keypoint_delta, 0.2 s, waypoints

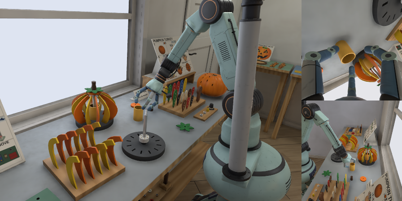R -2 474 1023, -47 84 -26, -73 -54 -42, 71, tips 0 -44 147, 38 22 147, -38 22 147. Base. Camera 564, 3 40 92, 100 -8 0

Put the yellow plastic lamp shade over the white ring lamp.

R499509515492500498483487511t500500500i500500500m500500500 B500500500
